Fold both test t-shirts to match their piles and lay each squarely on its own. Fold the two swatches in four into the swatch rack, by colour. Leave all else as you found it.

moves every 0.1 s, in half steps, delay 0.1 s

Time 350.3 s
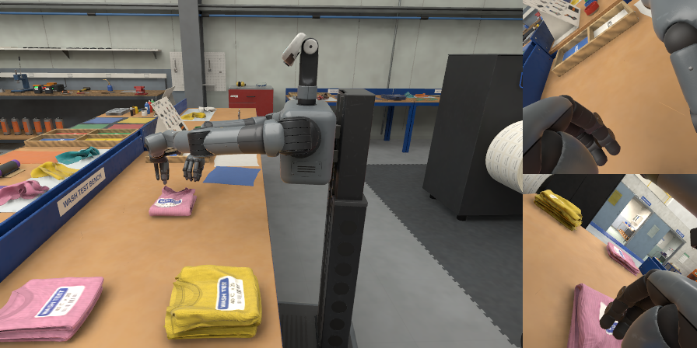C520 R430628586492594467479466409031t517523623i526571625m506571624r485571621e518578650 L395629585500600500525500403031t517477624i526429625m506430625r485429621e458564497

hold
hold
hold
hold
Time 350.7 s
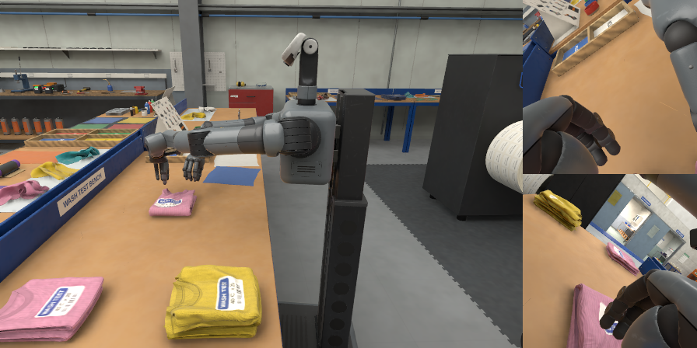C520 R430628585492594466479465409031t517523623i526571625m506571624r485571621e518578650 L395629585500600500525500403031t517477624i526429625m506430625r485429621e458564497

hold
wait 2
R500490500500508500500 L500490490
R500480500502516498500 L497482478
R502470498506526498500 L496470464502498502500
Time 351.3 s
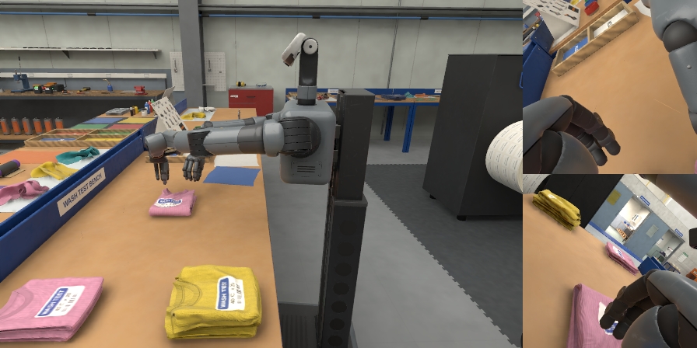C520 R430627586491594467477465409031t517523623i526571625m506571624r485571621e519577651 L395628584501600500525500403031t517477624i526429625m506430625r485429621e457563496

R502464496508534498500 L496464456
R502464494508536496500 L496462452502498500500
R500468496508536496500 L498464454502498500500
R498470496508538496500 L496470456502498500500e496478446
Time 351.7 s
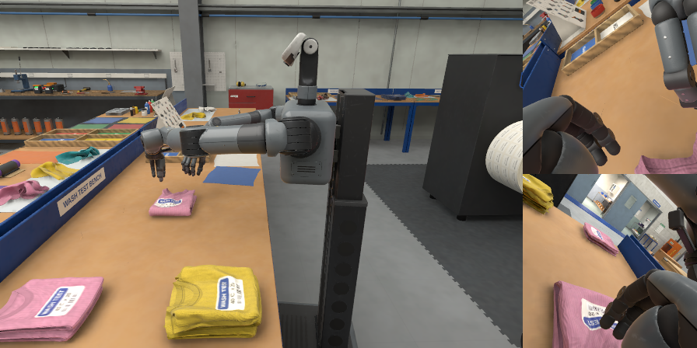C520 R430620585487596474456471415031t517523623i526571625m506571624r485571621e524567654 L394621575499600501527502404031t517477624i526429625m506430625r485429621e454559484

R498474496506538496500 L494476456504498500500e498480450
R498480494506536498500 L494482454
R498488492506536498500 L494488454502498500500
R496492492504538498500 L494492456
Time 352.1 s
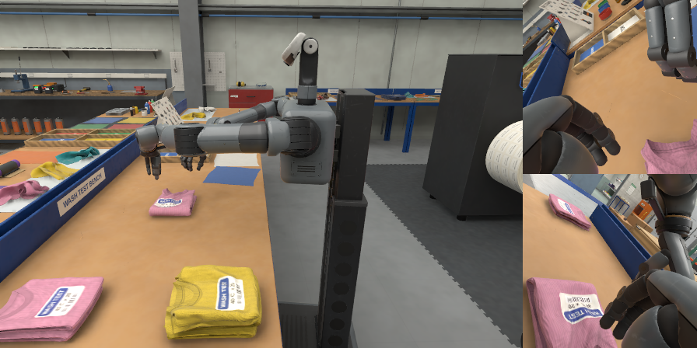C520 R429614584483597485431478431031t517523623i526571625m506571624r485571621e527557656 L392615564499600504528504404031t517477624i526429625m506430625r485429621e454555470

R494496492500538500500 L492494456502496500500
R492498492500538502500 L492494458
R492498490500538500500 L494496456502498500500
R490498490500538500500 L494498456502498500500
